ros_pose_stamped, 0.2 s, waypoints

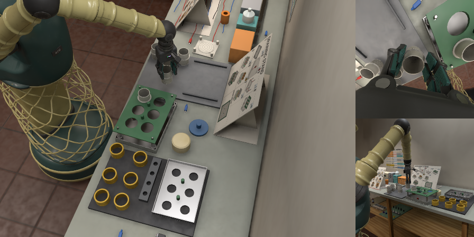R 673 203 146, 0 0 -100, -52 -86 -1, 51. Camera 1346 -692 1354, -33 48 -82, 83 56 -1
pose: {position: {x: 0.6728, y: 0.2027, z: 0.1464}, orientation: {x: -0.964, y: 0.267, z: -0.001, w: 0.003}}
gripper: {position: 0.0508}

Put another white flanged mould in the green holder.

pose: {position: {x: 0.6741, y: 0.1686, z: 0.1832}, orientation: {x: -0.964, y: 0.267, z: 0.001, w: 0.001}}
gripper: {position: 0.0409}
